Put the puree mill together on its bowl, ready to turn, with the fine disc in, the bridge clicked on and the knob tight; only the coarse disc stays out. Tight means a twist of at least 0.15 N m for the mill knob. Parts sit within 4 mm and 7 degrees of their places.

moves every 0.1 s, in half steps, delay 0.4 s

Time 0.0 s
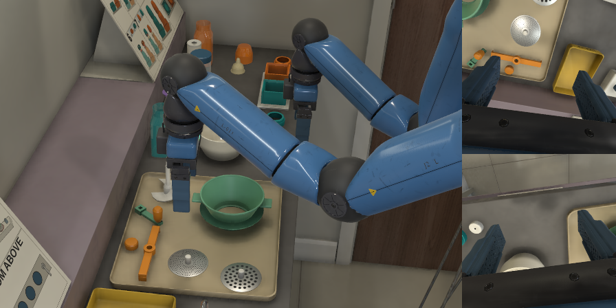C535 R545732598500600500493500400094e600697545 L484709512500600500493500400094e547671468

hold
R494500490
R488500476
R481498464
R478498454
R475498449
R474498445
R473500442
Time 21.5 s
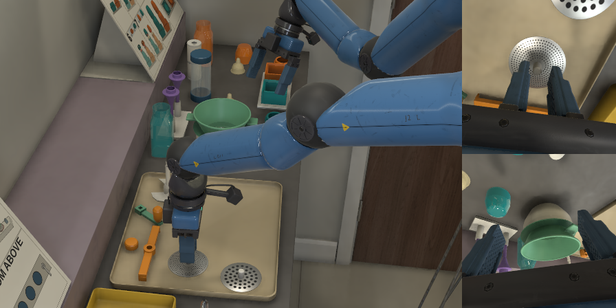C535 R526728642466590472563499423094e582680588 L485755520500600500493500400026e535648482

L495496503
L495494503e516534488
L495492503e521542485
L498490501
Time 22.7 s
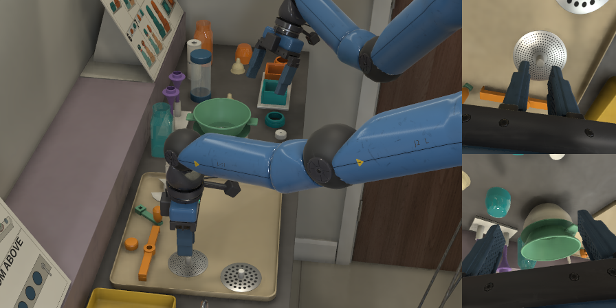C535 R526728642466590472563499423094e582680588 L484751521500600500493500400026e543664475

hold
L501500498
R501498496 L501500496 B500499500
R502498494 L502500494 B501498500
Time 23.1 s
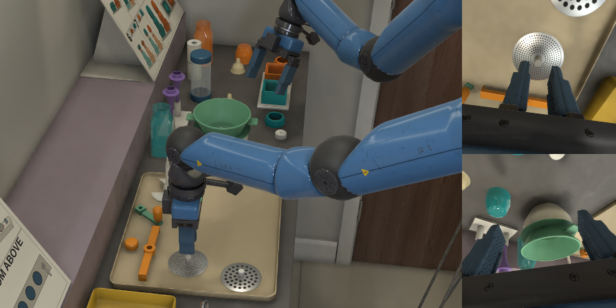C535 R526728642466590472563499423094e582680588 L485749521500600500493500400026e545666474

R502500494 L502498494 B501497500
R502502494 L502498494 B501497500
R502500492 L502500492 B501496500
R503498488 L503500488 B502495500
R504498487 L504500487 B502493500
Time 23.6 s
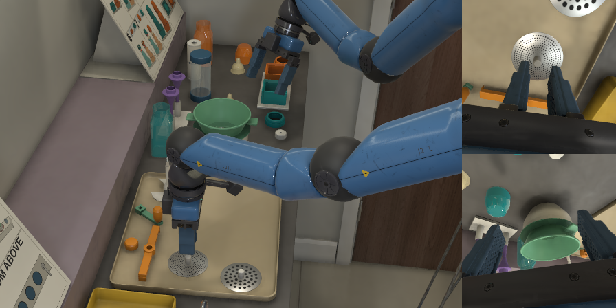C535 R526728642466590472563499423094e582680588 L485749520500600500493500400026e545667474

R504500485 L504500487 B503493500
R504502485 L504500485 B503492500
R504500485 L505500483 B503492500
R505500481 L505500481 B503491500
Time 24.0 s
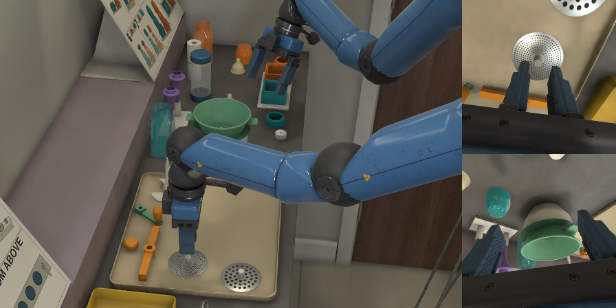C535 R526728642466590472563499423094e582682588 L485749520500600500493500400026e546670474

R506500479 L506500479 B503490500
R507498477 L507498477 B503489500
R507500477 L508500477 B504488500
R507500477 L507500477 B504488500
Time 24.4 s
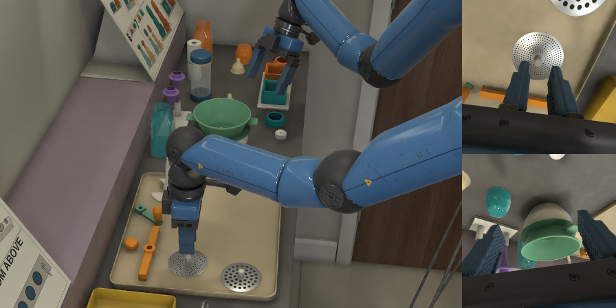C535 R526728642467590472563499423094e583684588 L485749521500600500493500400026e548673474

R507500475 L505500474 B504488500
R508500473 L508500473 B505487500
R508500471 L508500471 B505486500
R506500471 L508500471 B505486500
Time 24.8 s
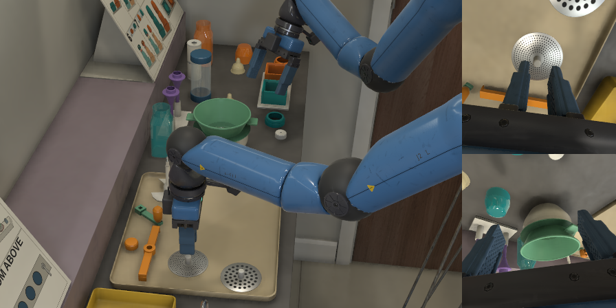C535 R526728642466590472563499423094e583687589 L485749520500600500493500400026e550677475

R508500471 L508500471 B505486500
R508498471 L508500471 B505485500
R509500469 L508500471 B505484500
R509500469 L509500469 B505484500
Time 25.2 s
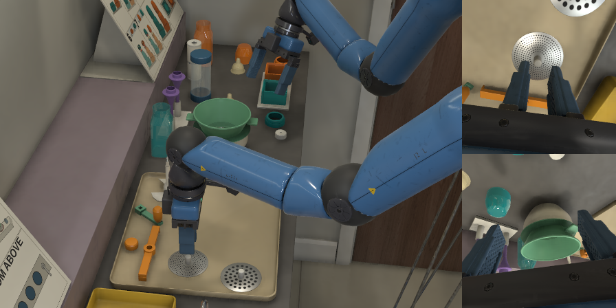C535 R526728642466590472563499423094e584689590 L485749520500600500493500400026e551681477

R509500469 L509500467 B505485500
R509500467 L509500467 B505485500
R509498467 L509500467 B506484500
R509500467 L509500467 B506484500
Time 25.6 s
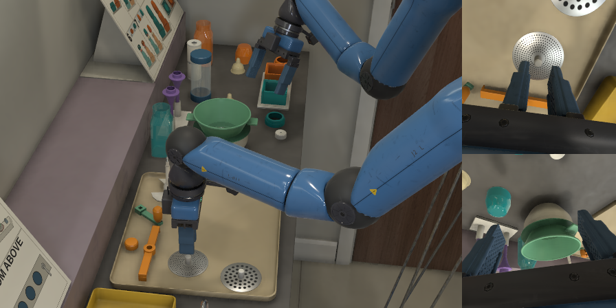C535 R526728642466590472563500423094e585692591 L485749521500600500493500400026e553685480

R509500469 L509500469 B505484500
R509500469 L507500469 B505484500
R509500467 L509500467 B505484500
R509500467 L511498470 B505484500
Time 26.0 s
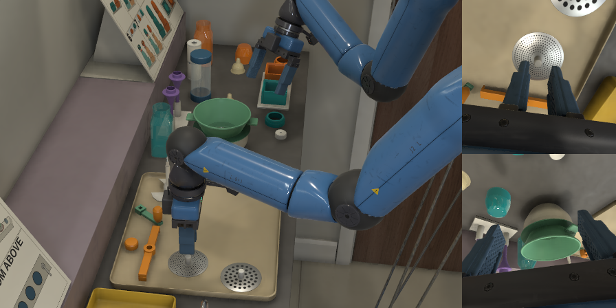C535 R526728642466590472563499423094e586694592 L485749521500600500493500400026e555688482

R509498467 L509500467 B505484500
R509500469 L507500469 B506485500
R506500471 L508500471 B505486500
R506500471 L508500471 B505486500
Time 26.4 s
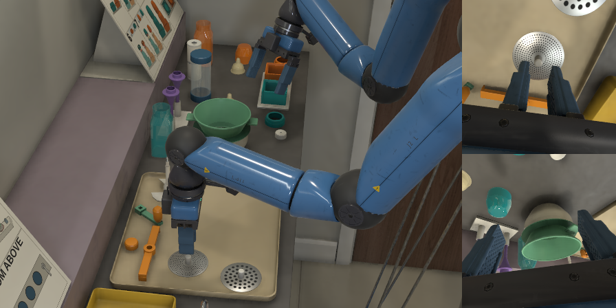C535 R526728642466590472563499423094e587696593 L485749521500600500493500400026e557690486

R508498471 L508500471 B505486500
R510500472 L508498471 B505486499
R508500473 L508498473 B504486500
R507500475 L507500475 B504487500
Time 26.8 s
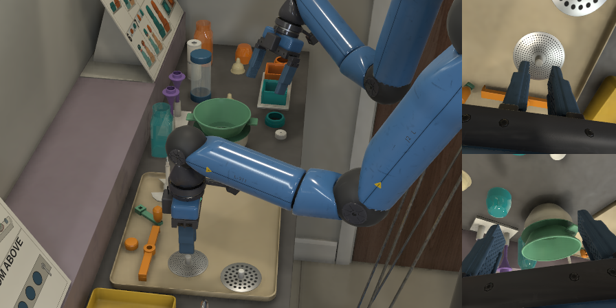C535 R526728642466590472563499423094e588697595 L485749521500600500493500400026e558692489

R507500477 L507502475 B504488500
R507500475 L507500477 B504489500
R505498476 L507500477 B504489500
R506498479 L506500479 B504490500
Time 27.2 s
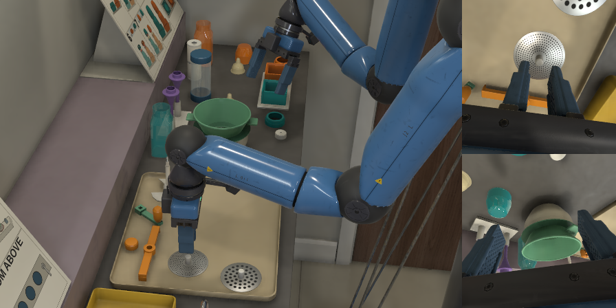C535 R526728642466590472563499423094e590698596 L485749521500600500493500400026e559693493

R505498481 L505498481 B503490500
R505500483 L505498483 B503491500
R504500485 L504500485 B503492500
R504500487 L504500485 B502493500
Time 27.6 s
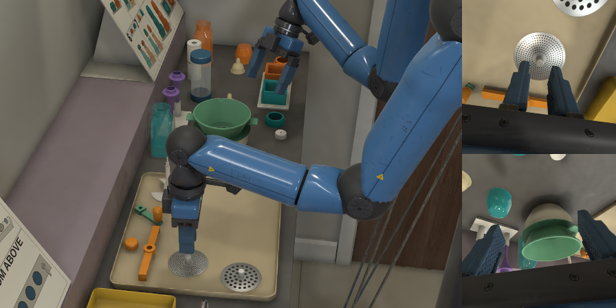C535 R526728643467590472563499423094e591698597 L485749521500600500493500400026e561694496

R504500487 L504500487 B502494500
R504500487 L503500488 B502495500
R503498490 L503500490 B501495500
R502498492 L502500492 B501496500
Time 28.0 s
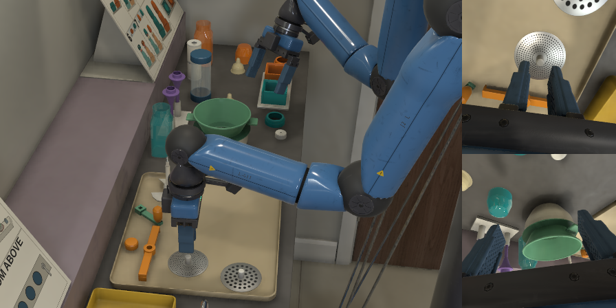C535 R526728643466590472563499423094e592698598 L485749521500600500493500400026e561695499

R504500495 L502498494 B501497500
R501500496 L501498496
B500499500
L501500498
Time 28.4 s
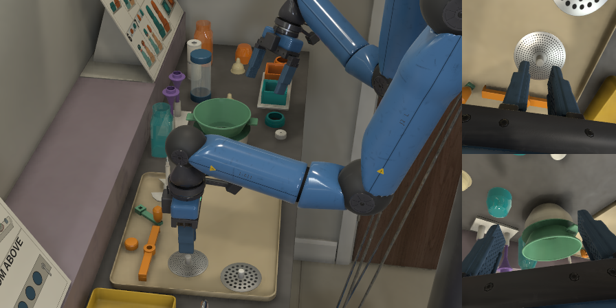C535 R526728643466590472563499423094e593698599 L485749521500600500493500400026e562695501

hold
hold
hold
L500506500
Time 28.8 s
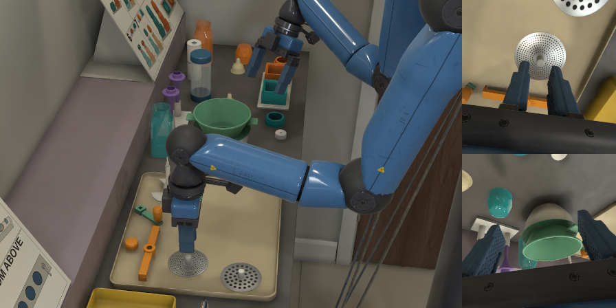C535 R526728643466590472563499423094e593698599 L485749522500600500493500400026e562695501

L500512500
L501516498
L501520498
L500522500
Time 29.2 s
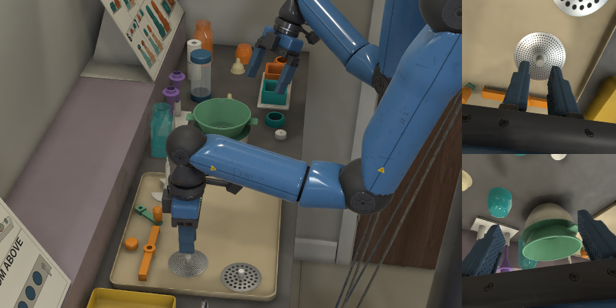C535 R526728643466590472563499423094e593698599 L485749521500600500493500400026e562695501

L500522500
L500520500
L500518500
L500516500
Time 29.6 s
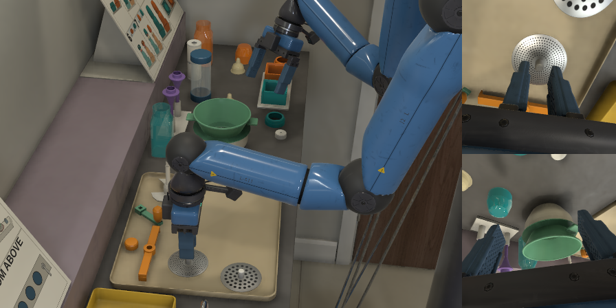C535 R526728643466590472563499423094e593698599 L485754521500600500493500400026e562695501

L500514500
L500508500
L500502500
hold
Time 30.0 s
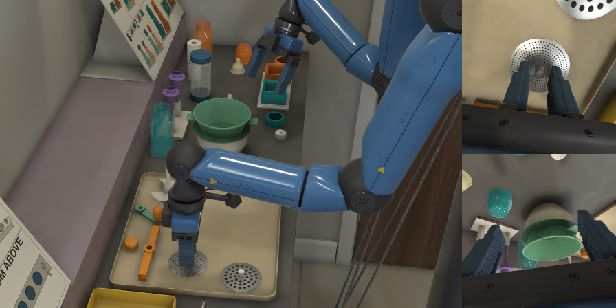C535 R526728643466590472563499423094e593698599 L485758521500600500493500400026e562695501

hold
L500500500500500500474
hold
hold
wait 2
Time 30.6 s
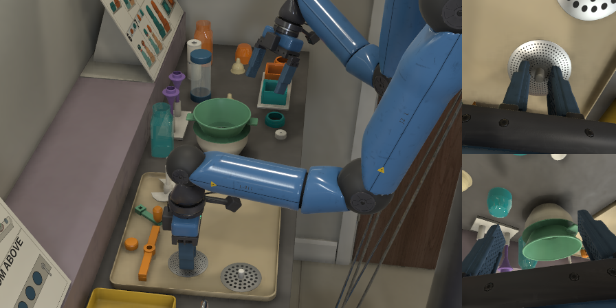C535 R526728643466590472563499423094e593698599 L485760521500600500493500400026e562695501

hold
hold
hold
L501480504
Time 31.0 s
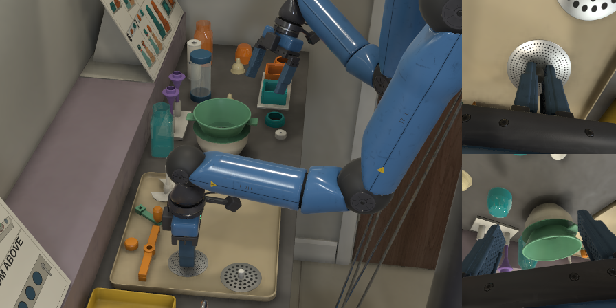C535 R526728643466590472563499423094e593698599 L485760521500600500493500400011e562695501

L502460507
L503452511
L504450514
L505454520
L505460526
L505464535
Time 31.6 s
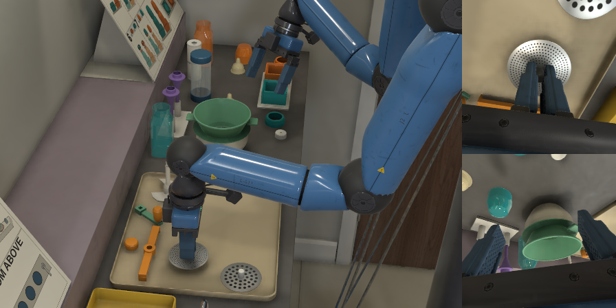C535 R526728643466590472563499423094e593698599 L485754522500600500493500400011e562695501

L506464543
L509466555
L511466565
L512466574
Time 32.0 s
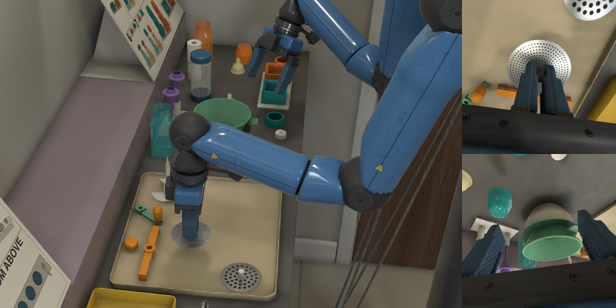C535 R526728643466590472563499423094e593698599 L486745527500600500493500400011e562695503

L515468579
L518472584
L517474588
L514478589
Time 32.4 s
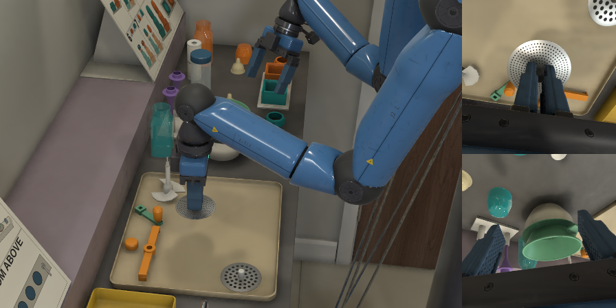C535 R526728643466590472563499423094e593698599 L488737540500600499493499400011e559694506

L513484587
L514492583
L514498581
L513500579
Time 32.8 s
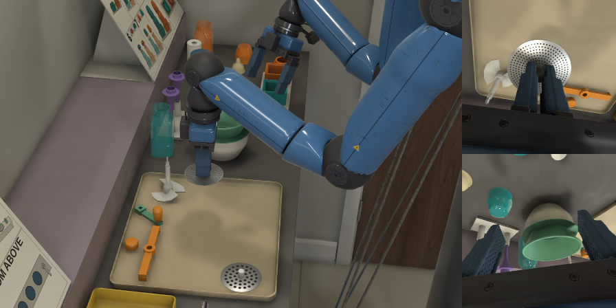C535 R526728643466590472563499423094e593698599 L492731560500600499493499400011e556692514

L510498576
L510498574
L510498574
L511498572
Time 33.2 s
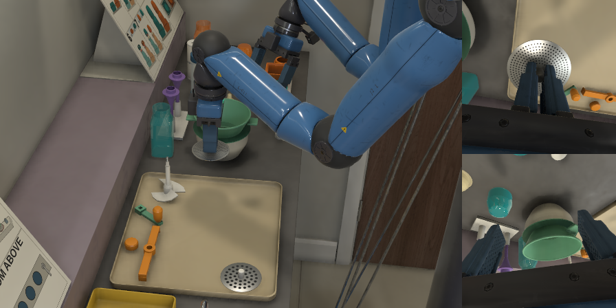C535 R526728643466590472563499423094e593698599 L495730578500600499493499400011e552688524

L509500569
L508502567
L509502565
L508502558
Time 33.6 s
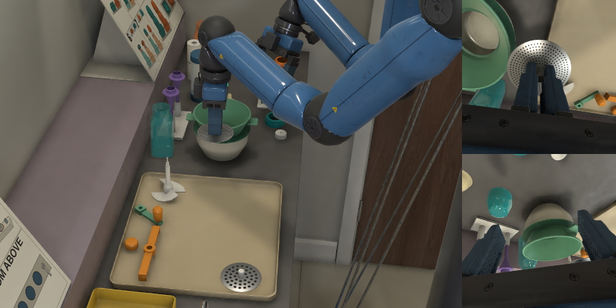C535 R526728643466590472563499423094e593698599 L497729595500600499493499400011e549683534

L508504552
L510504546
L508502538
L507500521
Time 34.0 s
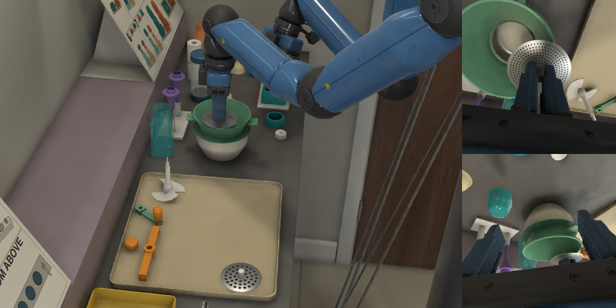C535 R526728643466590472563499423094e593698599 L499730610500600499493499400011e547675544

hold
L500498500
hold
L498500499
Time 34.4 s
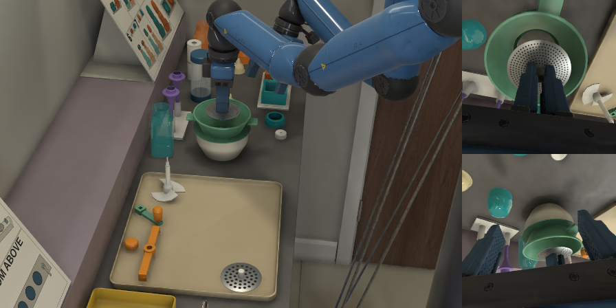C535 R526728643466590472563499423094e593698599 L501731619500600499493499400011e545668552

L498508499
L496516499
L496522499
L496524501
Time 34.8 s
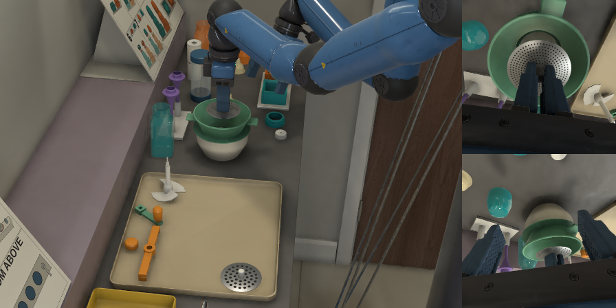C535 R526728643466590472563499423094e593698599 L501731619500600500493500400011e545667553

L498526501
L500528500
L502528501
L500526500
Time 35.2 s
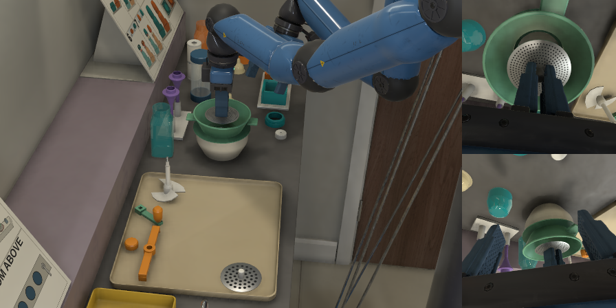C535 R526728643466590472563499423094e593698599 L500735619500600500493500400011e544666553

L500522500
L500518500
hold
L500502500
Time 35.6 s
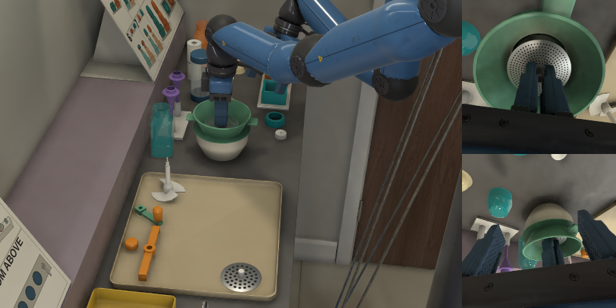C535 R526728643466590472563499423094e593698599 L500742619500600500493500400011e543664555

hold
hold
hold
L500504500
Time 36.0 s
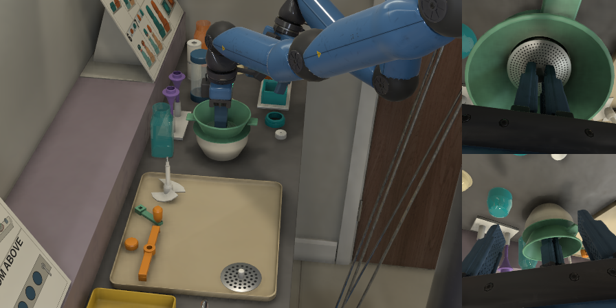C535 R526728643466590472563499423094e593698599 L500745619500600500493500400011e543662556

L500508500
L500508500
L498510499
L498508499
L498506499
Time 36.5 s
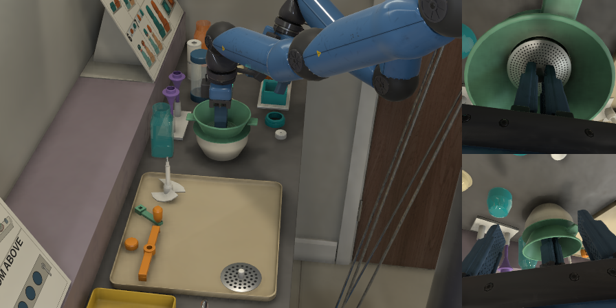C535 R526728643466590472563499423094e593698599 L500745619500600500493500400011e542662556

L500506500
L500504500
L500504500
hold
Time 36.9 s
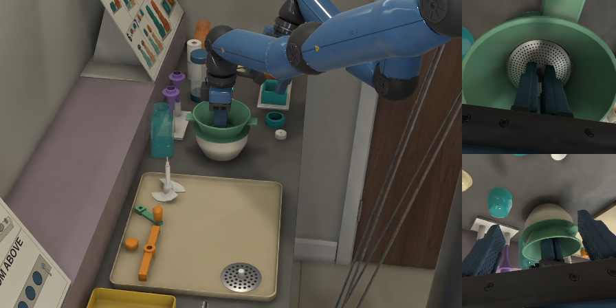C535 R526728643466590472563499423094e593698599 L500747619500600500493500400011e541660558

L500502500
L500504500
hold
L500500500
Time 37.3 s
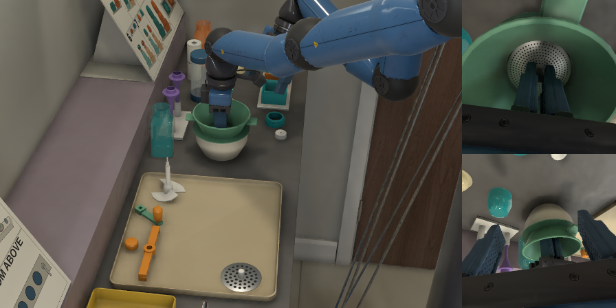C535 R526728643466590472563499423094e593698599 L500749619500600500493500400011e541658559

hold
hold
hold
hold
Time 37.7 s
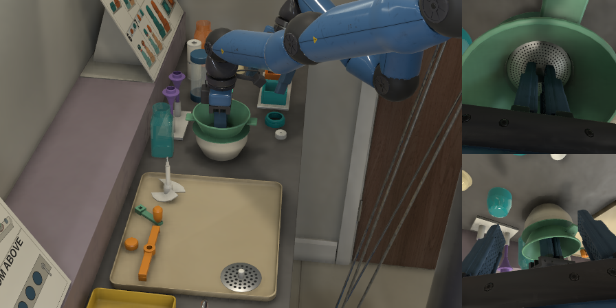C535 R526728643466590472563499423094e593698599 L500749619500600500493500400011e540655560

hold
L501500498500500500523
hold
hold
hold
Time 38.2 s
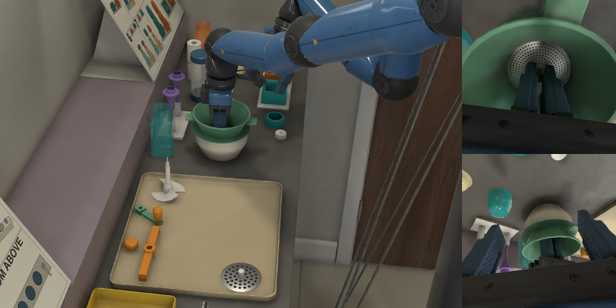C535 R526728643466590472563499423094e593698599 L500749619500600500493500400011e540657559

hold
hold
hold
hold
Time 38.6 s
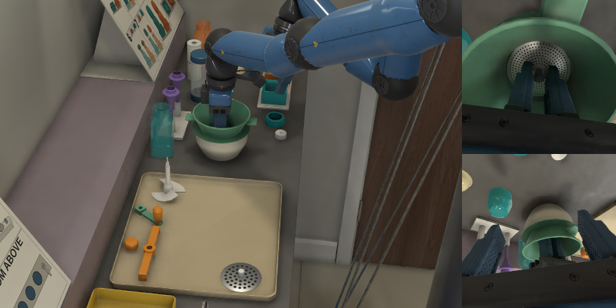C535 R526728643466590472563499423094e593698599 L500749619500600500493500400026e541658559

L500496500
L500484500
L500472500
L502462501
L502458499
L501458498
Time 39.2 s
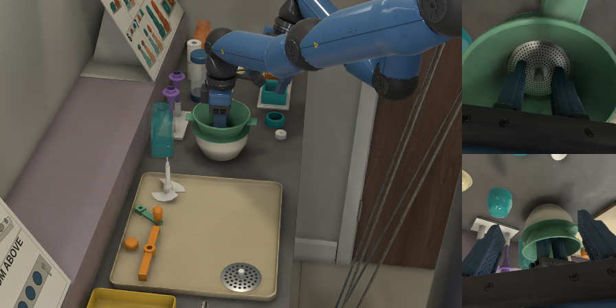C535 R526728643466590472563499423094e593698599 L500748619500600500493500400034e541658558

L498458499
L498464499
L498472499
L500486500
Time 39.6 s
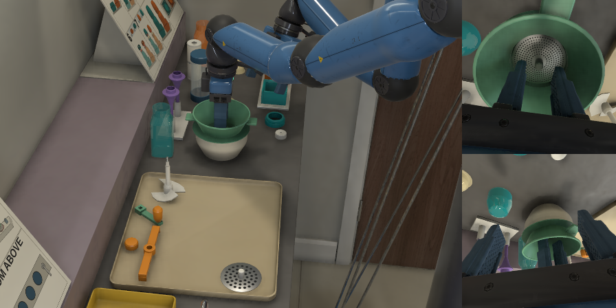C535 R526728643466590472563499423094e593698599 L500740619500600500493500400034e544665554

hold
hold
L492496485
L483492470
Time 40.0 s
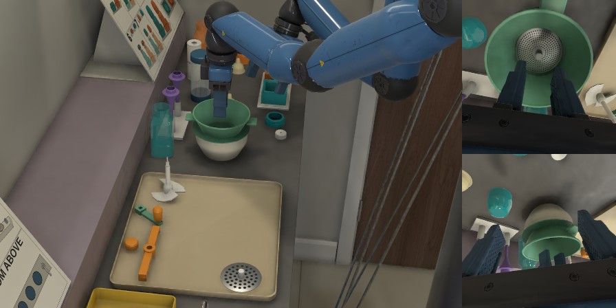C535 R526728643466590472563499423094e593698599 L500733619500600500493500400034e544666553

L478492460
L474492453
L469496448
L465496447499500502500
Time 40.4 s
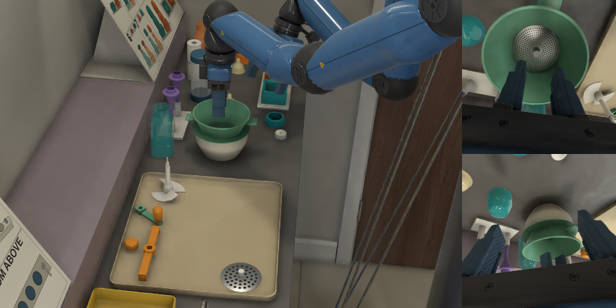C535 R526728643466590472563499423094e593698599 L498732617500600500493500400034e544667552

L464496444
L462498443
L460500443
L463504442
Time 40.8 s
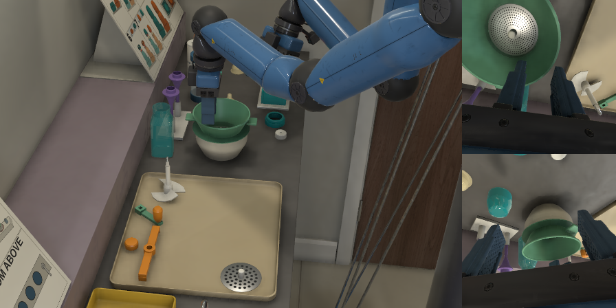C535 R526728643466590472563499423094e593698599 L492731606500600500493500400034e543672546

L464504442
L466506445
L469508450
L469508456
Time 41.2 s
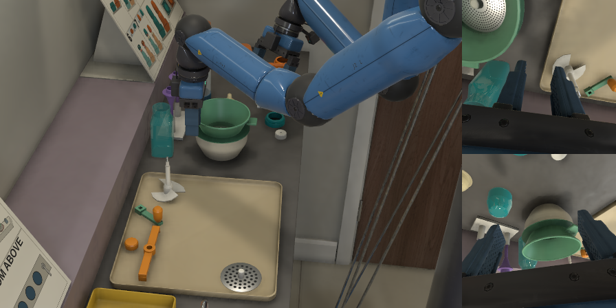C535 R526728643466590472563499423094e593698599 L484730594499600500493500400034e541676539

L473508463
L479510471
L488506484
hold
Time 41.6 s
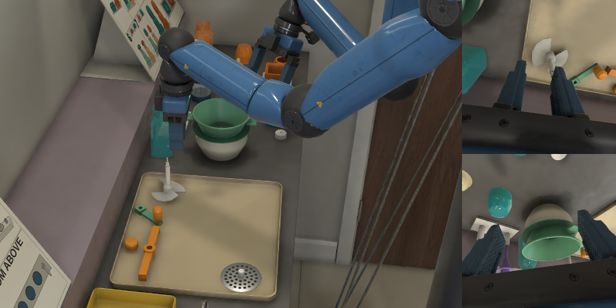C535 R526728643466590472563499423094e593698599 L476732582499600500493500400034e539678532

hold
hold
hold
L500508500
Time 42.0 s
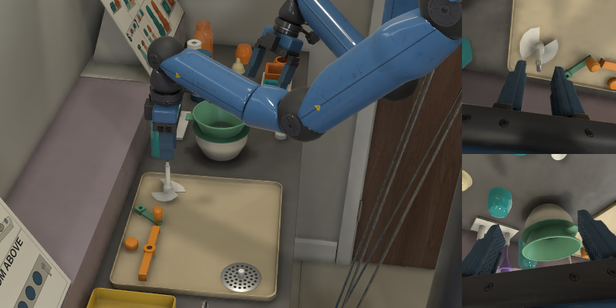C535 R526728643466590472563499423094e593698599 L472734577499600500493500400034e537678530

L498520499
L498526499
L498528499
L500532500
L499532502
